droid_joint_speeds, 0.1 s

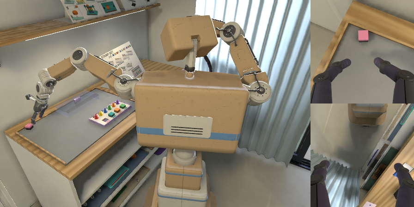R joints 139 -15 -121 57 -85 60 61, 407 -51 1080, 0 0 -100, 0 100 0, 126, tips 0 -74 146, 0 74 147. L joints 124 54 100 75 39 5 -50, 95 854 870, -1 47 -88, 100 1 0, 46, tips 0 32 146, 0 -31 147. Torso joints 433. Base. Camera -800 24 1600, 83 13 -54, 14 -99 -2

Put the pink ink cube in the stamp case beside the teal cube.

[0.01, -0.10, -0.09, -0.09, 0.02, 0.09, -0.02, 0.00, 0.000, 0.000, 0.000, 0.000, 0.000, 0.000, -0.02, 0.07, 0.06, -0.12, -0.03, 0.06, 0.02, 0.64, 0.000, 0.000, 0.000, 0.000, 0.000, 0.000, 0.000, 0.007, 0.080, 0.01]
